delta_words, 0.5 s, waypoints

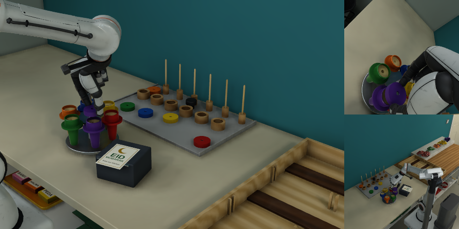R -230 620 1314, 14 98 11, -58 -1 81, 27, tips 20 33 176, 21 100 177, 9 64 89, -15 61 79, -31 60 73. Base. Camera 779, 0 44 90, 100 0 0

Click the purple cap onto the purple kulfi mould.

R right 2 down 26 away 3 tipleft 1 close 15t503523495i503477494m500499501r500500500l501500500 B500500500
